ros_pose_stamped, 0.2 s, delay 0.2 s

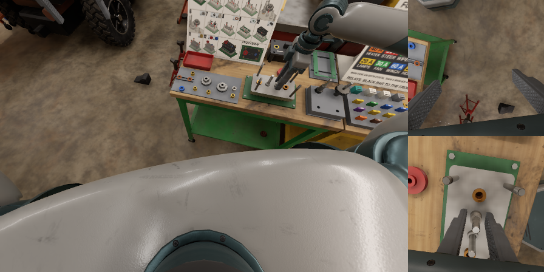R 487 -422 58, 0 0 -100, -92 40 0, 33. L 657 267 294, 0 0 -100, 0 100 0, 128. Head -10 69. Camera 110 -11 548, 35 -6 -93, -17 -98 0
right_pose: {position: {x: 0.4870, y: -0.4217, z: 0.0576}, orientation: {x: 0.546, y: -0.838, z: -0.003, w: 0.000}}
right_gripper: {position: 0.0331}
left_pose: {position: {x: 0.6573, y: 0.2670, z: 0.2938}, orientation: {x: 0.000, y: -1.000, z: -0.001, w: 0.001}}
left_gripper: {position: 0.1280}
head: {pan: -0.176, tilt: 1.201}

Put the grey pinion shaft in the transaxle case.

right_pose: {position: {x: 0.4871, y: -0.4212, z: 0.0859}, orientation: {x: 0.546, y: -0.838, z: -0.002, w: 0.000}}
right_gripper: {position: 0.0329}
left_pose: {position: {x: 0.6571, y: 0.2671, z: 0.2942}, orientation: {x: 0.000, y: -1.000, z: -0.001, w: 0.001}}
